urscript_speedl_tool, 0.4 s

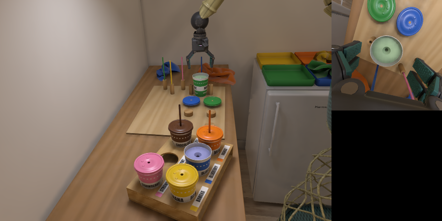R 147 458 1258, 0 100 0, -100 0 5, 104. Camera 1438, -4 49 87, 100 8 0

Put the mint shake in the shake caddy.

speedl(in_tool([-0.001, -0.004, 0.015, 0.00, 0.00, 0.00]), a=5)
rq_move(18)
